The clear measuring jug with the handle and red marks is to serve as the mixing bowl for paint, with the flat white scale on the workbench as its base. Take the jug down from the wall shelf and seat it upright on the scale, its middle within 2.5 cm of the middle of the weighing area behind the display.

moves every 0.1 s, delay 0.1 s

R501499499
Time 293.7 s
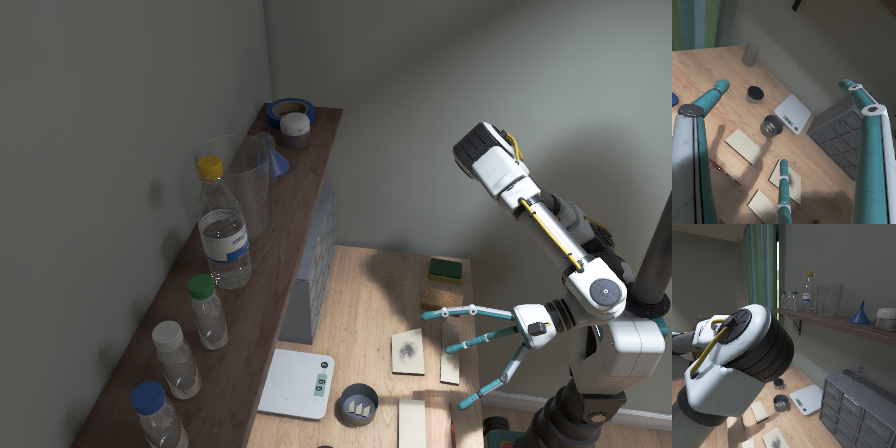C542 R554703383411545490484490598175t500404700i583548700m417548700e577638461

R501498499
R502494499e499498502
R502489498e500494502
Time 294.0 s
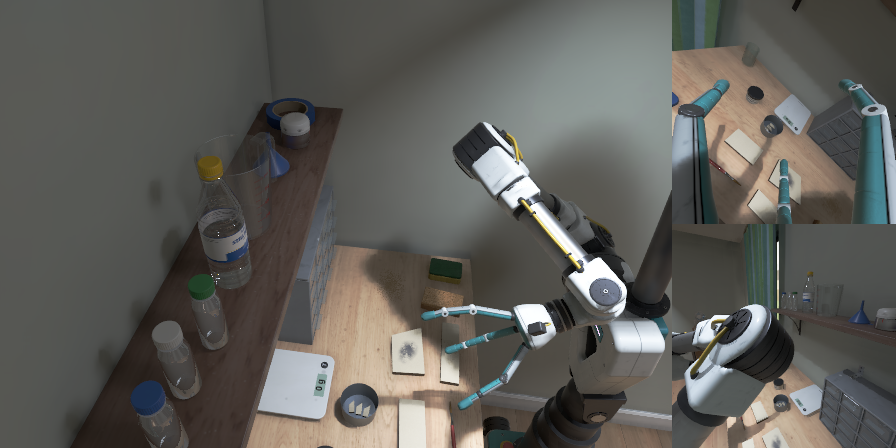C542 R554703383411545490484490598175t500404700i583548700m417548700e577637461

R503484498e502489503
R502480498500500501500e503485504
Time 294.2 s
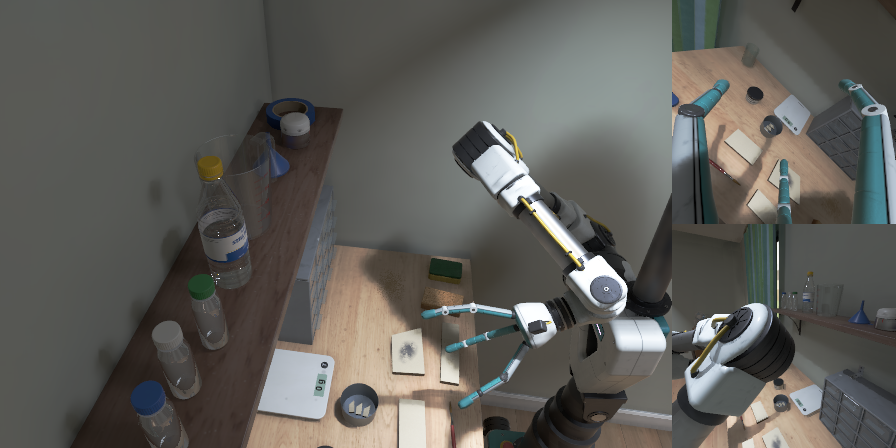C542 R554702383411545490484490598175t500404700i583548700m417548700e577637461

R501475499e504481506
R501470499e505478507
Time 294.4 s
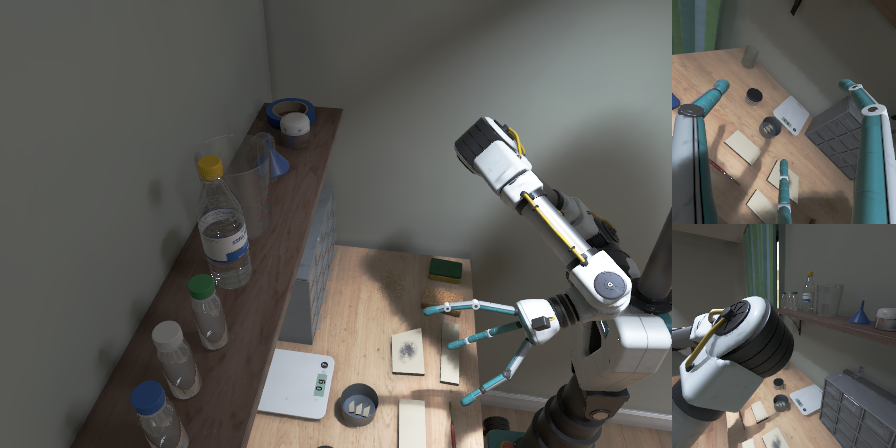C542 R554699383411544490484490598175t500404700i583548700m417548700e578634461

R502466499e506476509
R501469499e505477508
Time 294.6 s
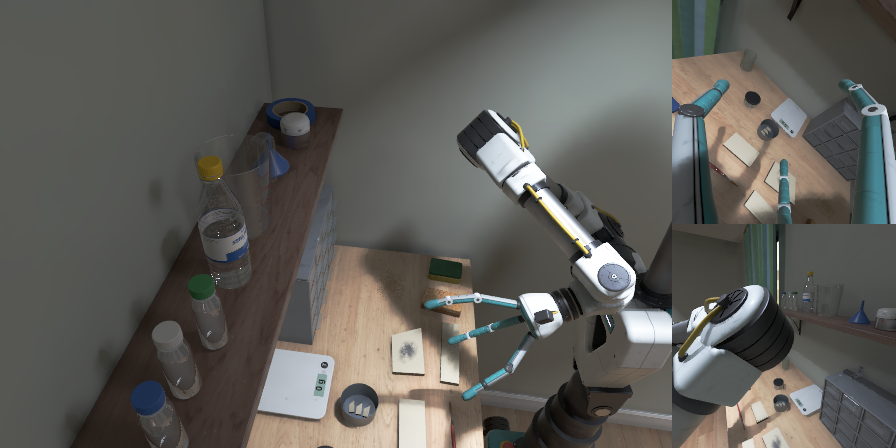C542 R554693383411544490484490598175t500404700i583548700m417548700e579630462

R501472499e504477506
R501473498e503477505
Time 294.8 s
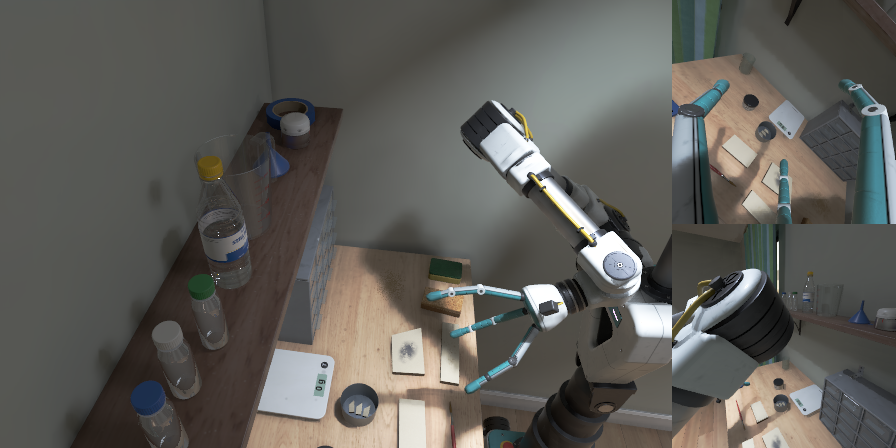C542 R554687383411544490484490598175t500404700i583548700m417548700e580624463

R501472498e503476505
R500472498e503476505
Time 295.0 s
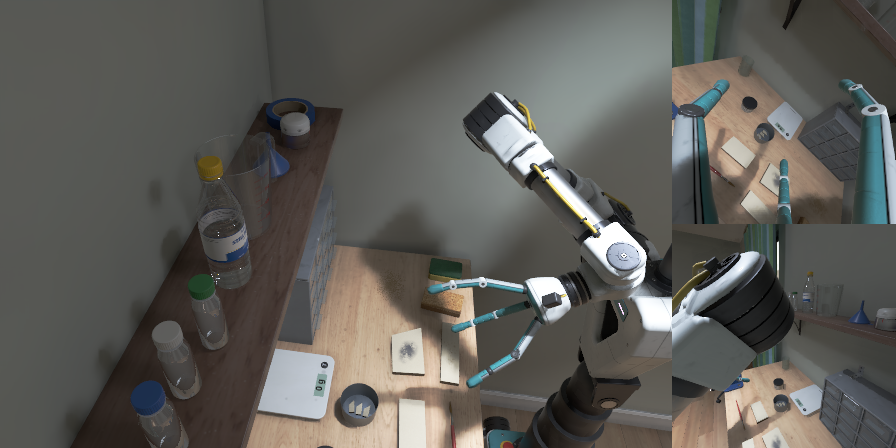C542 R554683383411544490484490598175t500404700i583548700m417548700e580622464

R500472499e503476505
R500474499e502477504
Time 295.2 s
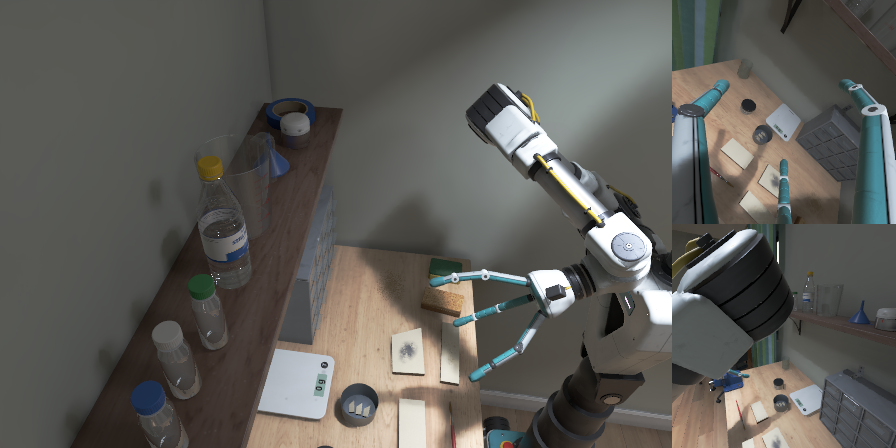C542 R554678383411544490484490598175t500404700i583548700m417548700e581617464

R501473499e502476504
R501474499e501477504
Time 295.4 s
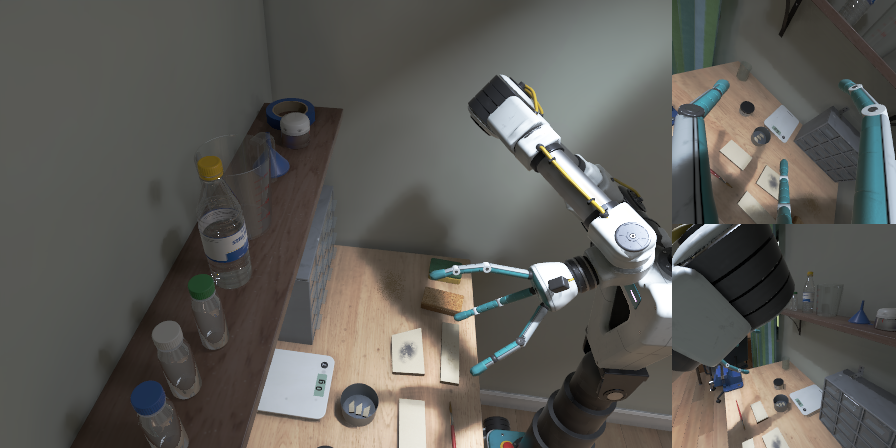C542 R554674383411544490484490598175t500404700i583548700m417548700e582613465

R501473499e501477504
R501474499e501477504
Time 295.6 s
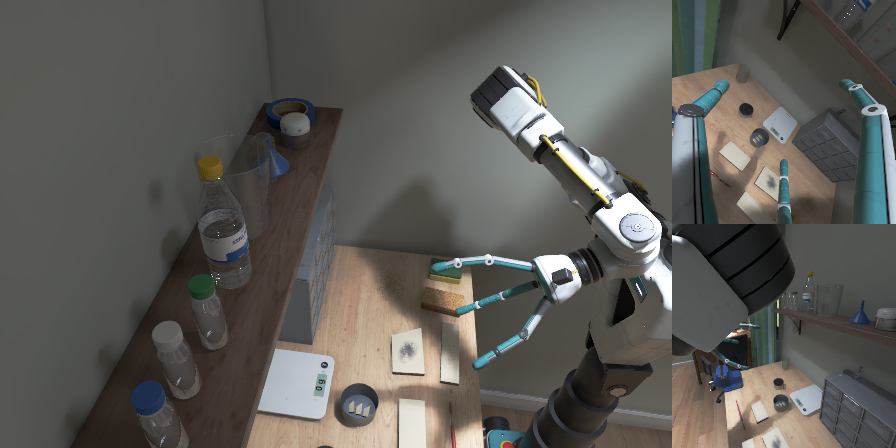C542 R554668383411544490484490598175t500404700i583548700m417548700e582607465

R501474498e500477503
R501474498e500477503
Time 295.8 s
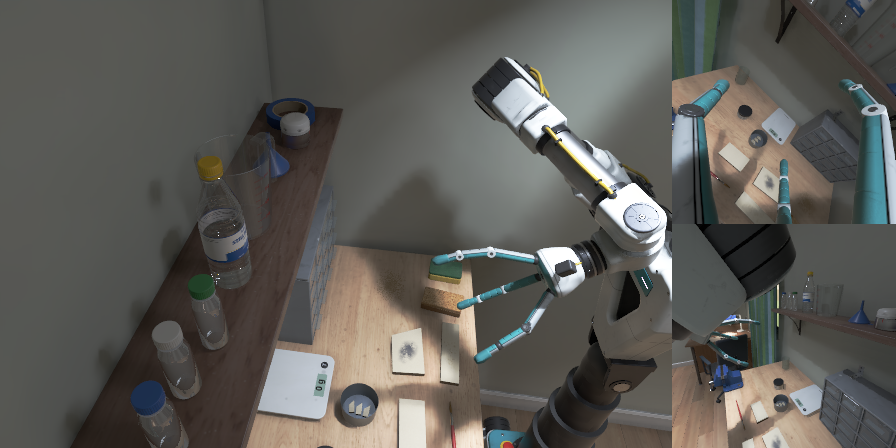C542 R554665383411544490484490598175t500404700i583548700m417548700e582605465

R501474498e500478503
R500475499e500479503
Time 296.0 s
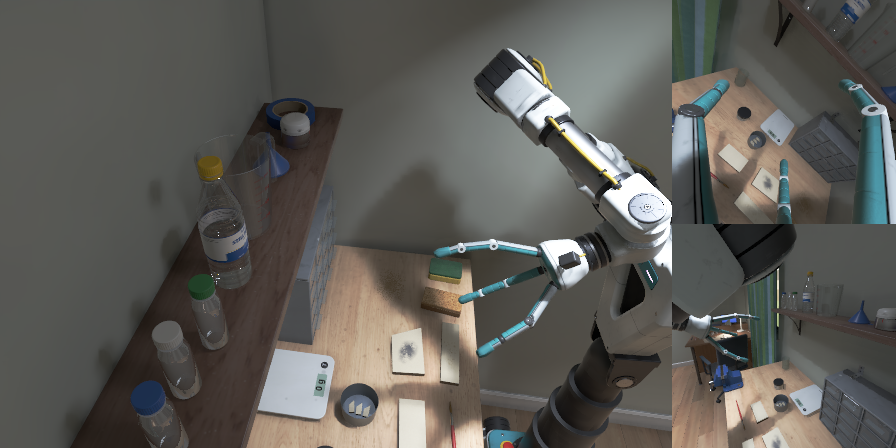C542 R554660383411544490484490598175t500404700i583548700m417548700e582601465

R500476499e499479503
R501476499e499478503
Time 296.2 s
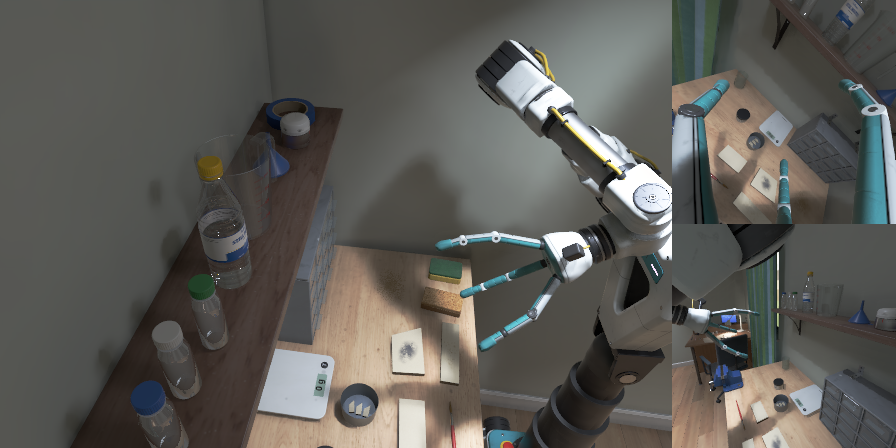C542 R554656383411544490484490598175t500404700i583548700m417548700e582597466

R501475498500500499500e499478502
R501475498e498478502
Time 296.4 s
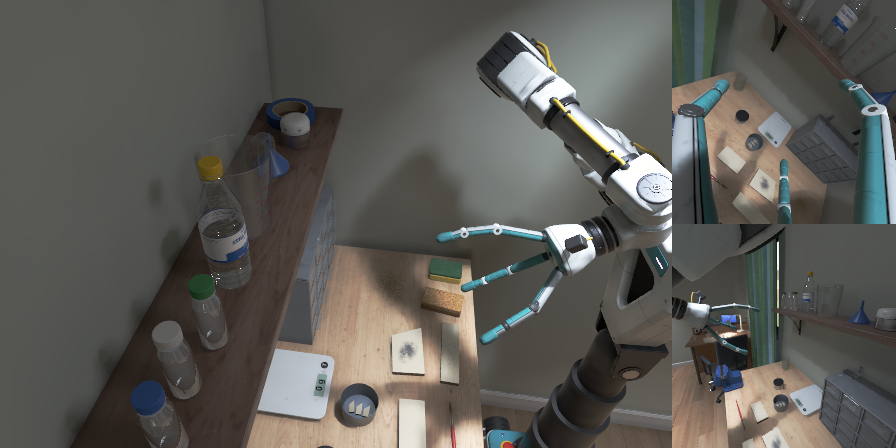C542 R554652383411544490484490598175t500404700i583548700m417548700e582593466

R501473498e498477502
R501473499e498476502
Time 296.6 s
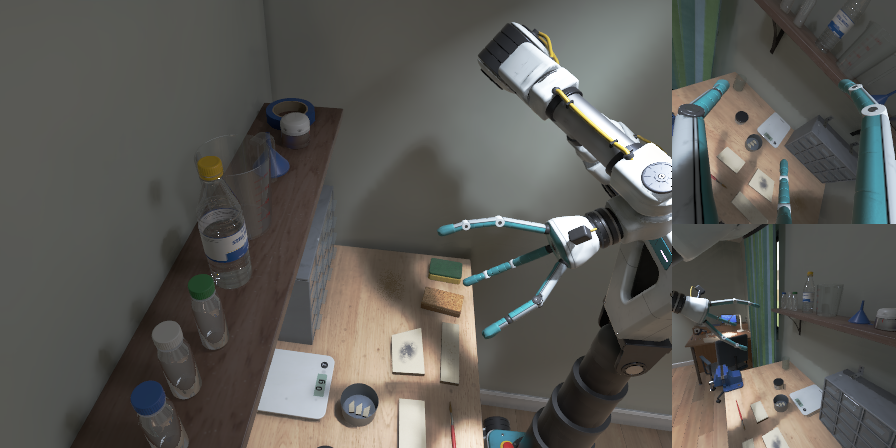C542 R554648383411545490484490598175t500404700i583548700m417548700e582589466

R501472499e498476502
R501472499e498476502
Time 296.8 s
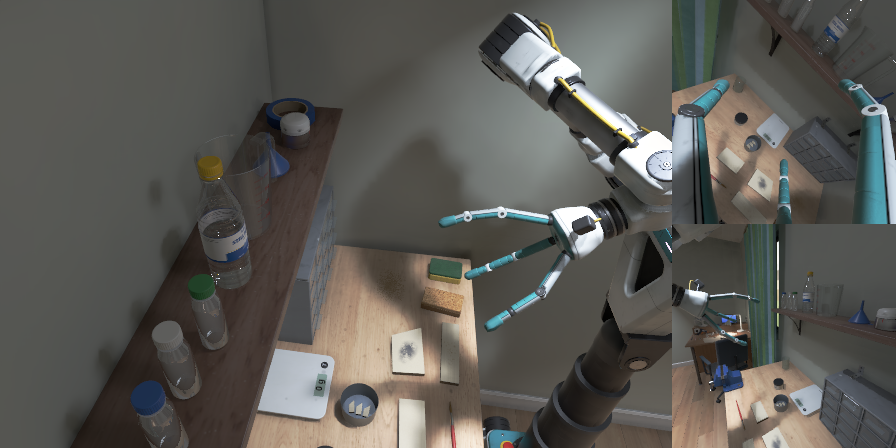C542 R554643383411545490484490598175t500404700i583548700m417548700e581585466

R501473498e498476501
R501477498e497478499
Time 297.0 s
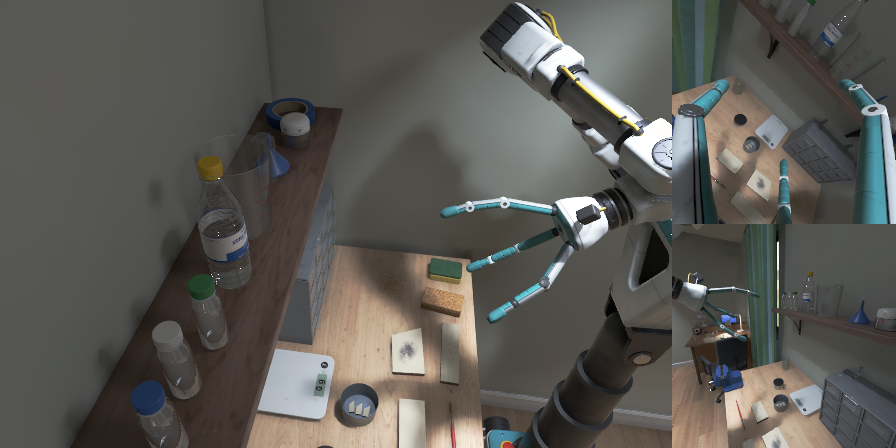C542 R554637383411545490484490598175t500404700i583548700m417548700e581578466

R502481498e497482499
R502487498e497489500
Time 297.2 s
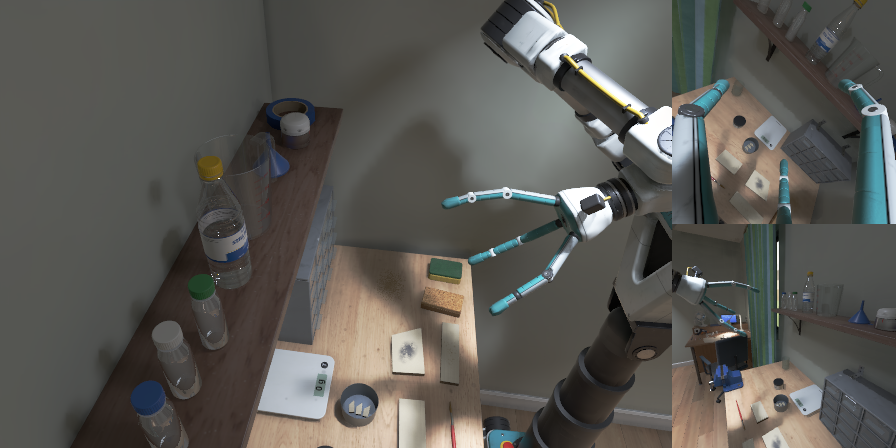C542 R554634383411545490484490598175t500404700i583548700m417548700e581576466

R501492499e499495501
R501496499e499500502
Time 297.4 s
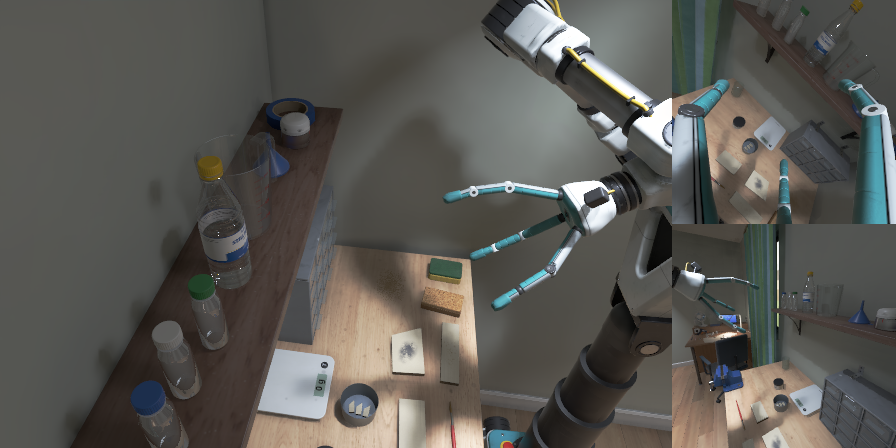C542 R554632383411545490484490598175t500404700i583548700m417548700e580573465

hold
hold
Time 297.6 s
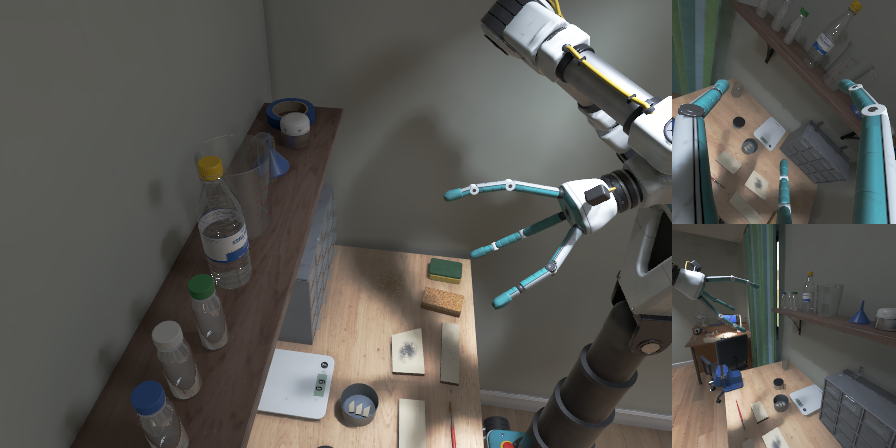C542 R554631383411545490484490598175t500404700i583548700m417548700e580573465

B502501501
B509507503
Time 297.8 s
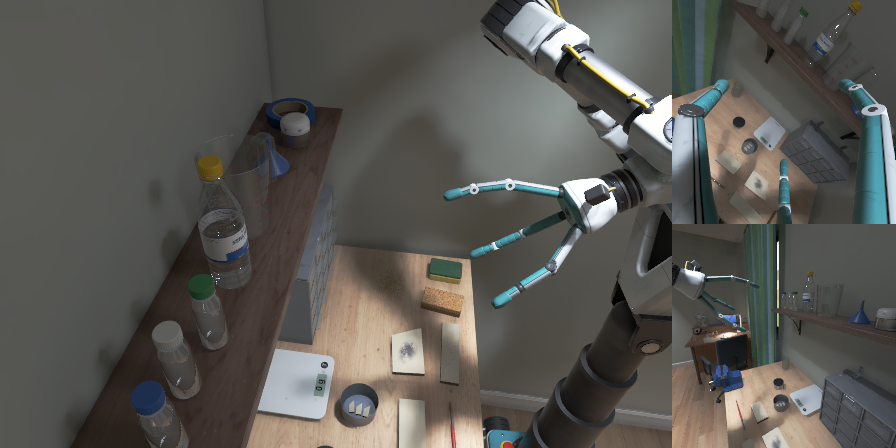C542 R554631383411545490484490598175t500404700i583548700m417548700e580574465

B519515506
B525520507
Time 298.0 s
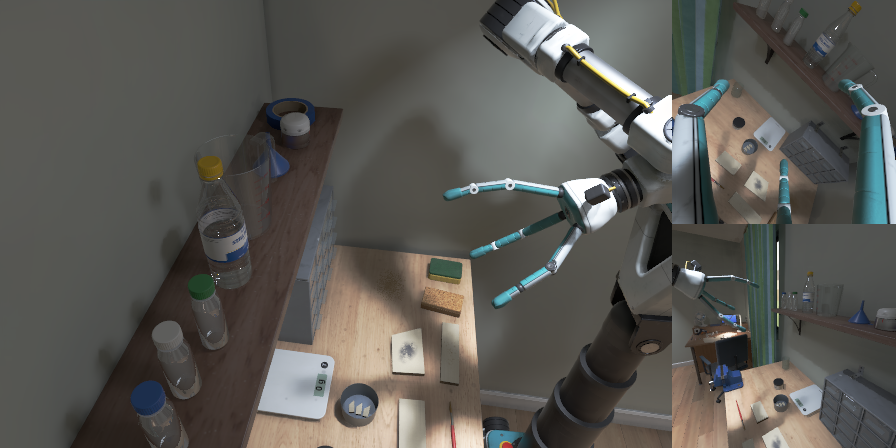C542 R552631382411544489483491598175t500404700i583548700m417548700e575574462

R496501491501500500500 B521517506
hold
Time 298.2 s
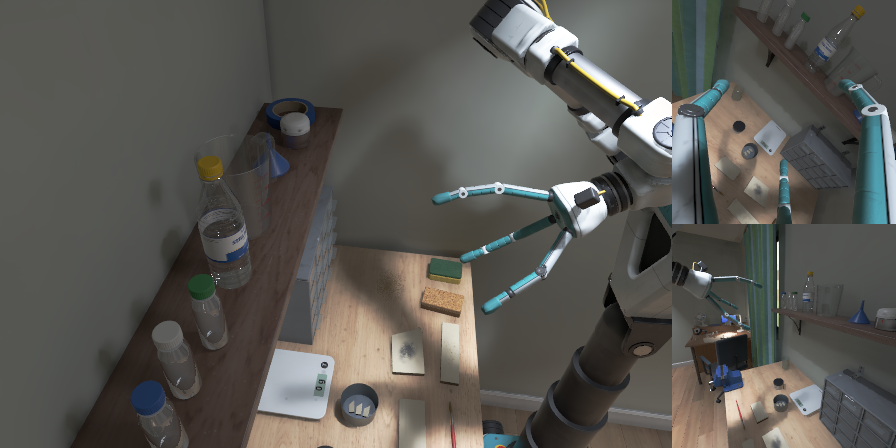C542 R547631378411545488482491598175t500404700i583548700m417548700e571574459

hold
hold
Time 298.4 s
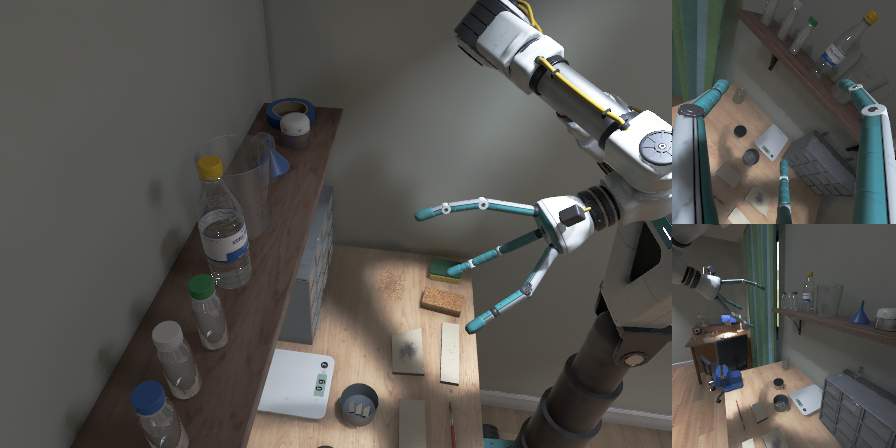C542 R542632371412545488482489598175t500404700i583548700m417548700e568574456

hold
hold
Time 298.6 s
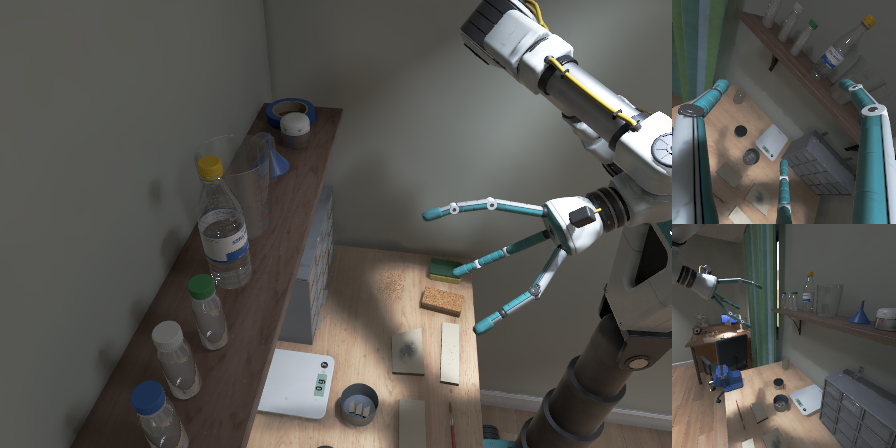C542 R545631373411544488482489598175t500404700i583548700m417548700e569573458

hold
hold
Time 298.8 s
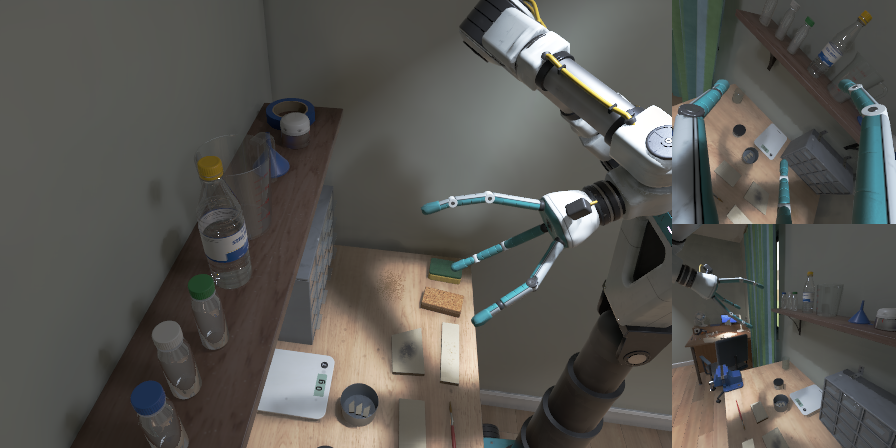C542 R544631375411544488482490598175t500404700i583548700m417548700e569573458

R503499495
hold
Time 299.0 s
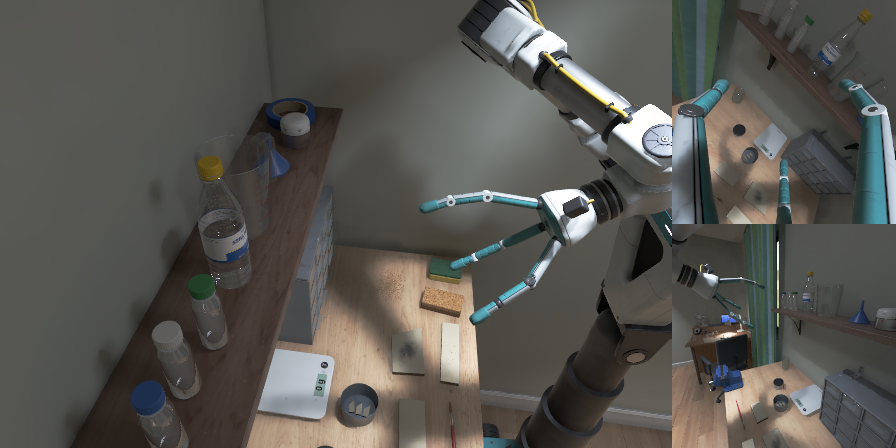C542 R544631375411544488482490598175t500404700i583548700m417548700e569573457

hold
R501499499
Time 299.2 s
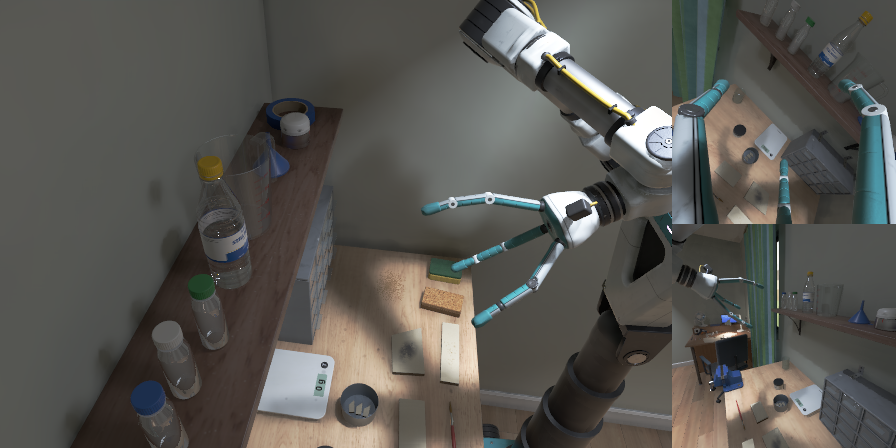C542 R544631374411544488482490598175t500404700i583548700m417548700e569573457

hold
hold
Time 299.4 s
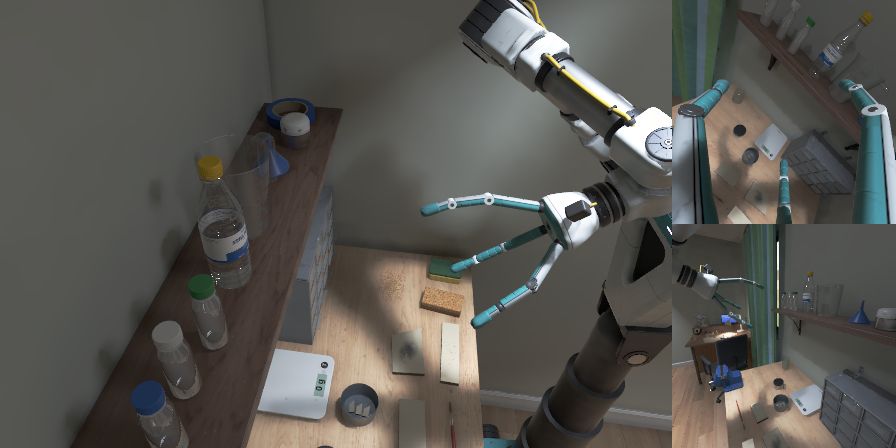C542 R544631374411544488482490598175t500404700i583548700m417548700e569573457

R500494498501500499500e505494505
R497487498502500498500e513484508
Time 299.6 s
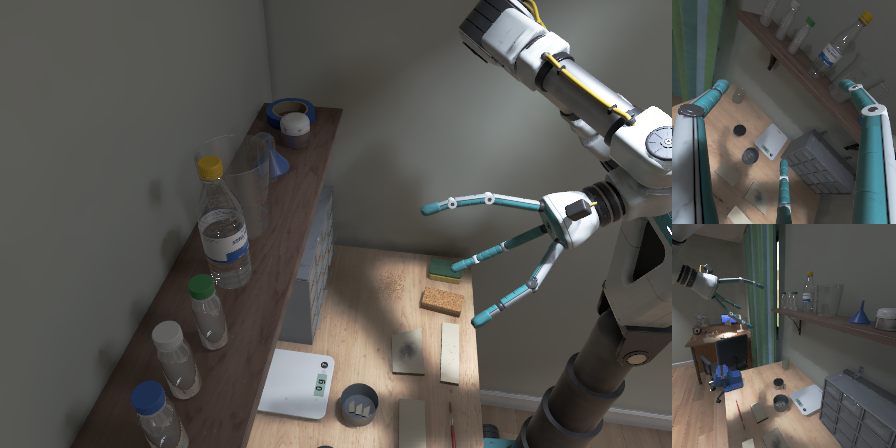C542 R544631374411544488482490598175t500404700i583548700m417548700e569573457

R491479501505499496500e516483519
R484474506509497494500
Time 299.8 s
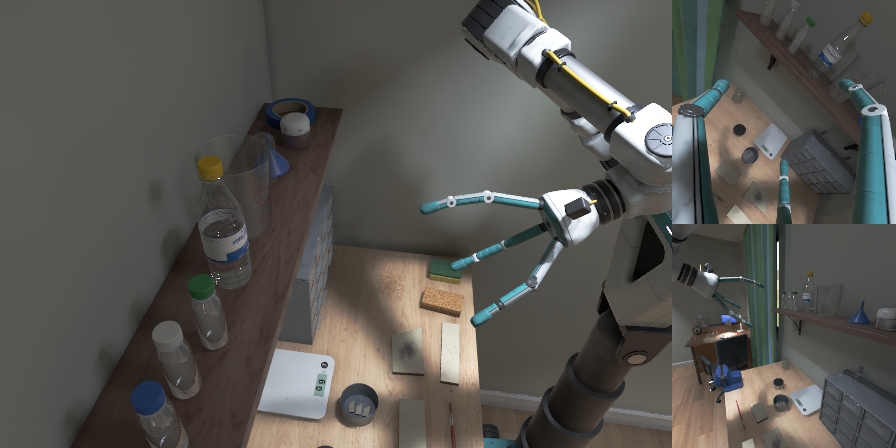C542 R544630374412545489482489598175t500404700i583548700m417548700e570571458

R473470512512494492500
R463467518513492490500
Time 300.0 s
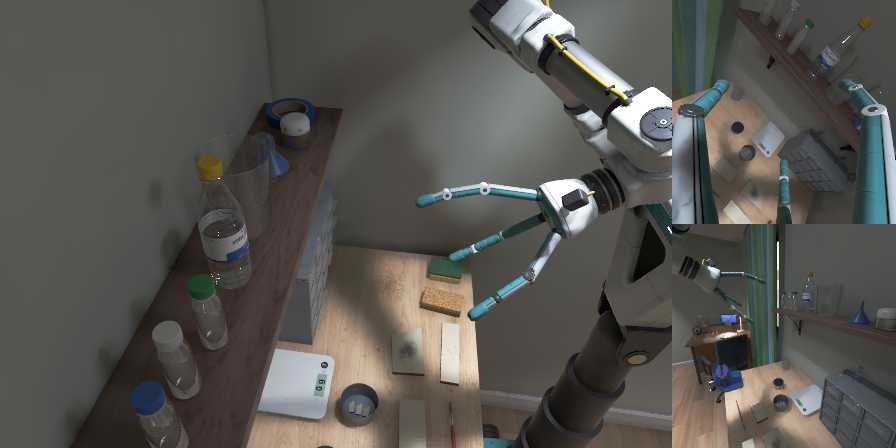C542 R542626375413548490480485597175t500404700i583548700m417548700e573569462

R456466523514490490500
R453466525514489490500
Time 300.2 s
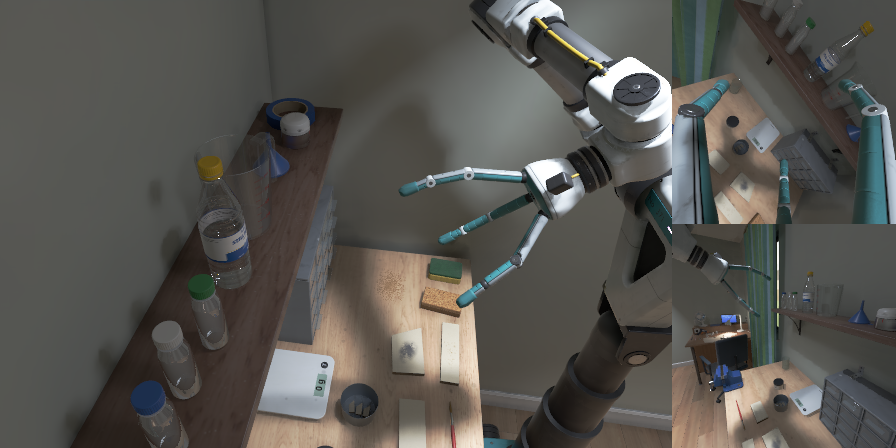C542 R536621378416554490475479595175t500404700i583548700m417548700e574570470

R452466526513489491500
R451467526512488492500
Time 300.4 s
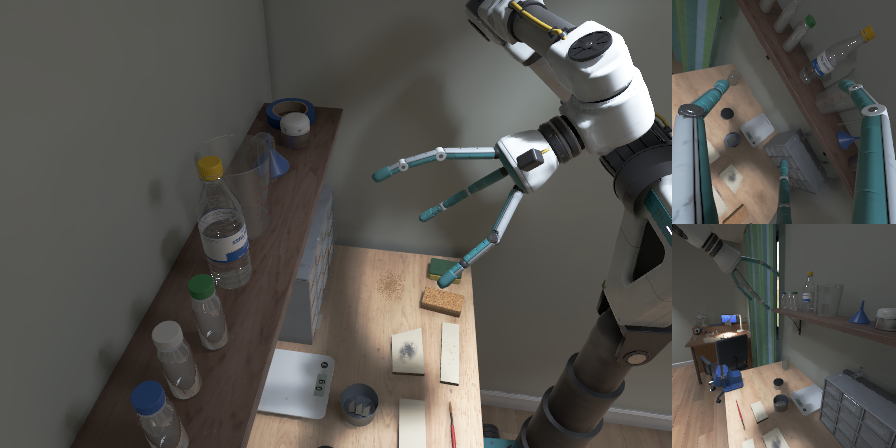C542 R528615383421560490468473591175t500404700i583548700m417548700e575572477

R451469526511488493500
R450470526511487494500
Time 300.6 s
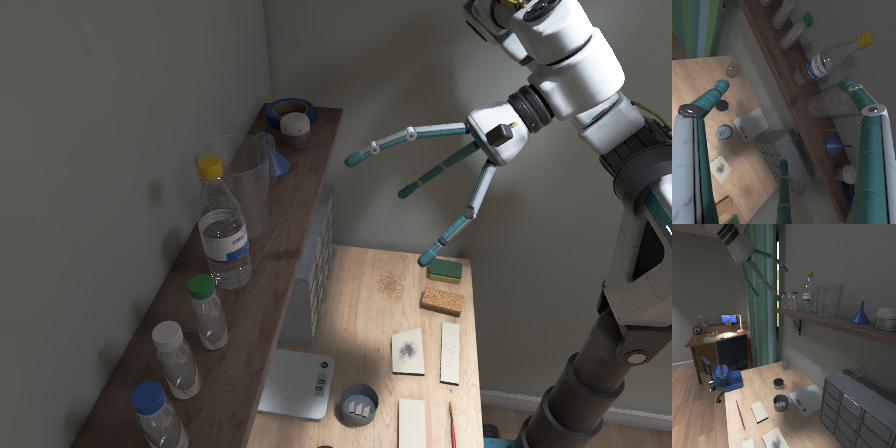C542 R517609389426566489458468585175t500404700i583548700m417548700e575575484

R450471526512486494500
R450472525512485494500
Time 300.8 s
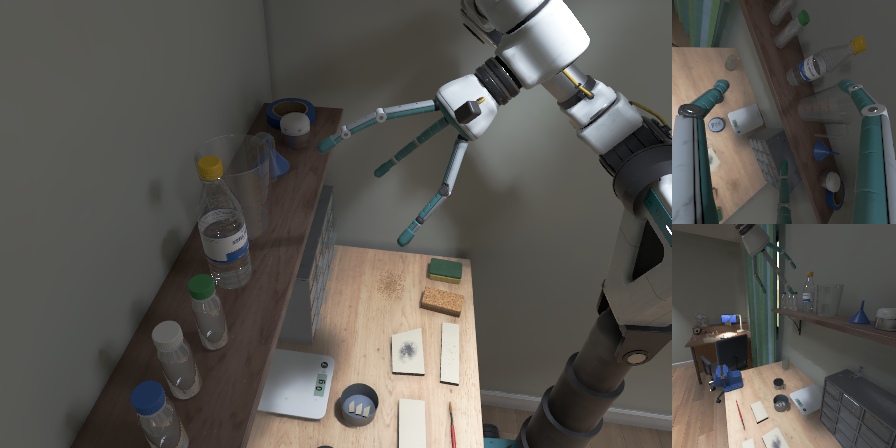C542 R511605392429569488453465581175t500404700i583548700m417548700e575576485

R450474524513484495500
R451476522513483495500
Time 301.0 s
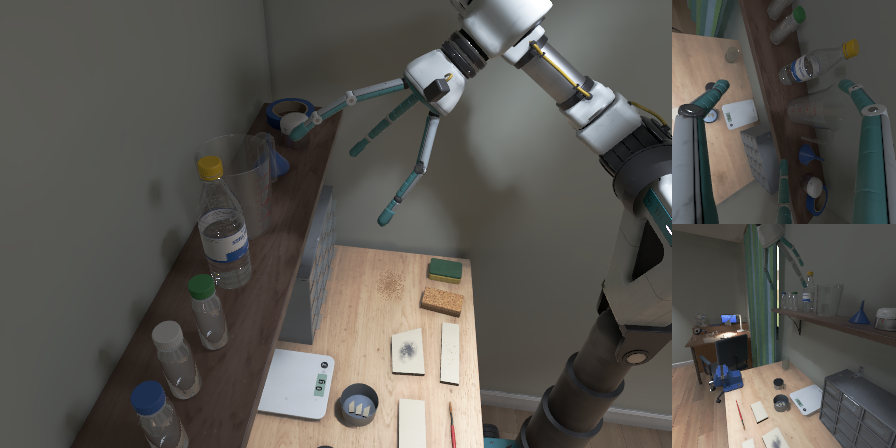C542 R502601397433573487444462574175t500404700i583548700m417548700e574578485

R453480521513483496500
R455482519512483496500
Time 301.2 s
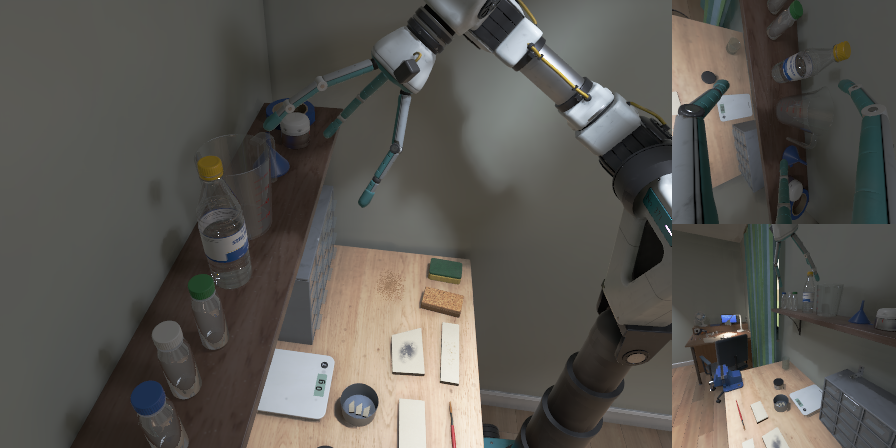C542 R493597401437576486436458565175t500404700i583548700m417548700e573578483

R455485517512483496500
R455487515513483496500
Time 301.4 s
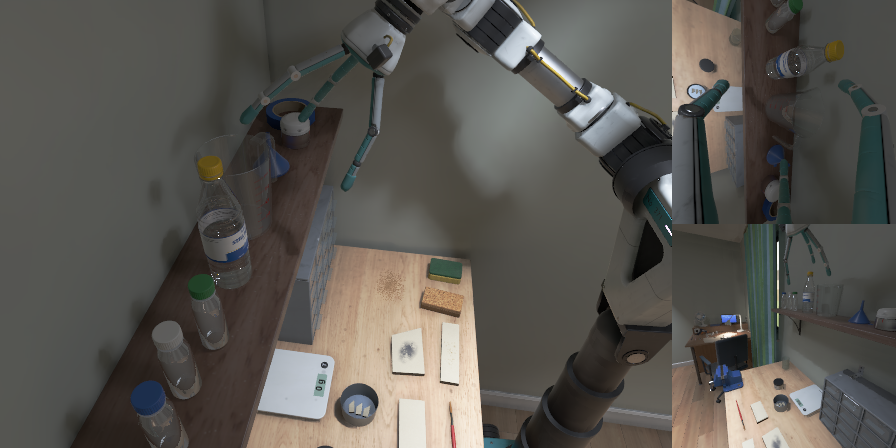C542 R485594405441579486428456554175t500404700i583548700m417548700e571579480

R457491512512484497500
R460494510511486498500
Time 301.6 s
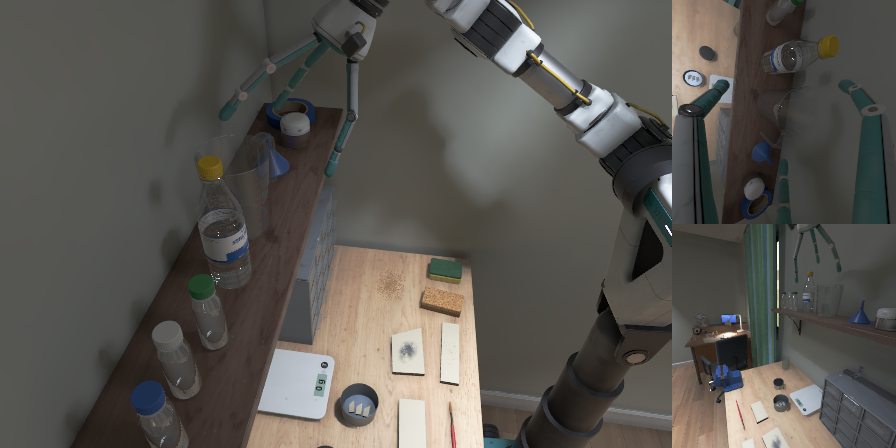C542 R476592408446583486420455541175t500404700i583548700m417548700e568578470

R466497508510489498500
R471498506508492499500
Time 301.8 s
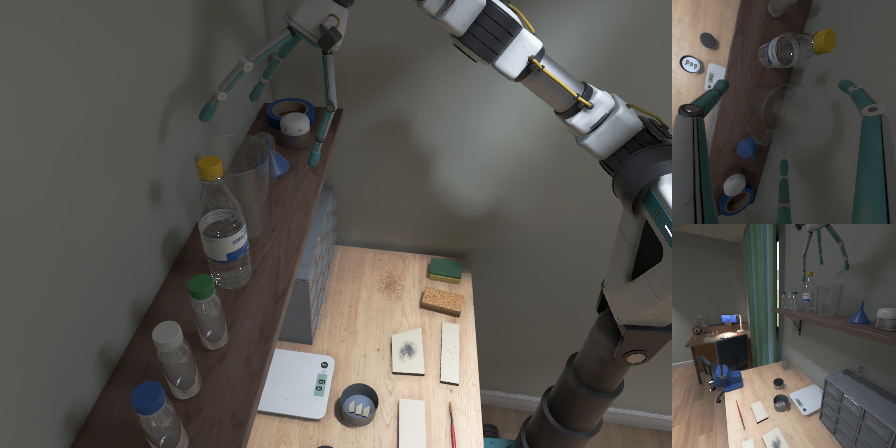C542 R469591410449585486417454531175t500404700i583548700m417548700e567577462

R481499503506495499500
hold
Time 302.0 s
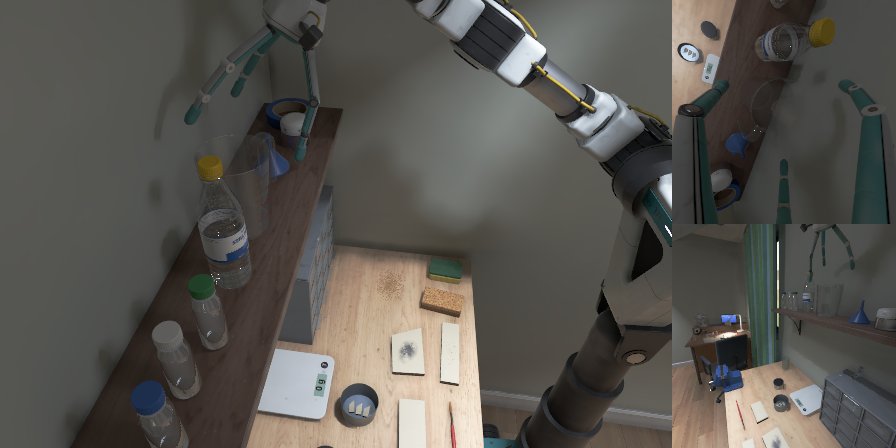C542 R465591411450586487415454526175t500404700i583548700m417548700e566577458

R498499500
hold
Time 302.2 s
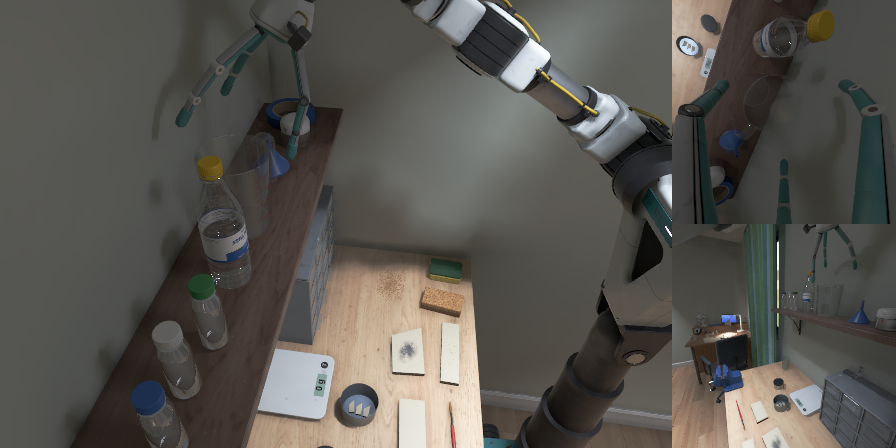C542 R462591412451586488414454523175t500404700i583548700m417548700e566577452

hold
hold
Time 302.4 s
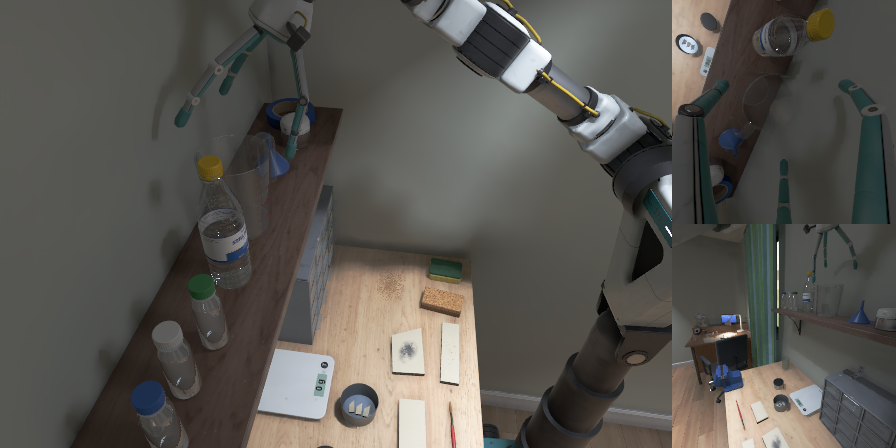C542 R462591412451586489414454523175t500404700i583548700m417548700e566577452

hold
hold
